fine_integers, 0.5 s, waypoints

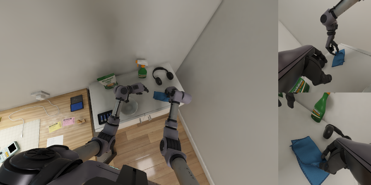R 560 -140 78, -4 4 -100, 85 52 -2, 4, tips 15 33 124, 22 60 125, 5 43 74, -11 40 66, -27 37 59. L 499 59 143, 26 -39 -88, -48 74 -47, 25, tips 15 -19 125, 23 -74 126, 5 -44 74, -11 -40 66, -27 -37 60. Base. Camera 214 16 870, 35 11 -93, 29 -96 0
56031,-14035,7753,-15118,-26934,-187,413,1520,3273,12425,2161,6027,12546,500,4346,7401,-1133,4037,6607,-2699,3734,5945,49927,5861,14275,-8310,28013,-6912,2453,1500,-1916,12466,2288,-7372,12561,500,-4367,7441,-1128,-3978,6587,-2699,-3738,5952,0,0,0

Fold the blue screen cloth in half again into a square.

55993,-14037,7156,-15117,-26935,-186,459,1490,3140,12432,2158,6184,12532,500,4355,7337,-1152,4000,6558,-2696,3819,5887,49923,5861,14275,-8310,28013,-6912,2401,1511,-1969,12461,2305,-7394,12559,500,-4383,7417,-1150,-3989,6471,-2727,-3731,5960,-10,-10,1
